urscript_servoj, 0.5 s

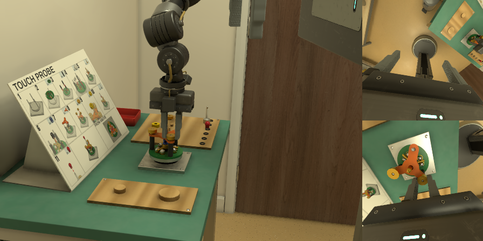R joints 73 41 -104 110 -70 -21 90, 420 -272 94, 1 0 -100, -92 39 -1, 24. L joints 128 22 -97 132 -70 31 -156, 365 128 452, 0 0 -100, 0 -100 0, 110. Torso joints 929. Camera 638 967 592, -18 -92 -34, -98 18 3
servoj([1.2713, 0.7124, -1.8161, 1.9285, -1.2245, -0.3692, 1.5783]) # right
rq_move(199) # right
servoj([2.2356, 0.3778, -1.6844, 2.3121, -1.2296, 0.5412, -2.7176]) # left
rq_move(0) # left
set_torso([0.929])

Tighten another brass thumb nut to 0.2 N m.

servoj([1.2673, 0.7130, -1.8097, 1.9257, -1.2282, -0.3685, 1.5938]) # right
rq_move(222) # right
servoj([2.2353, 0.3772, -1.6847, 2.3111, -1.2298, 0.5411, -2.7182]) # left
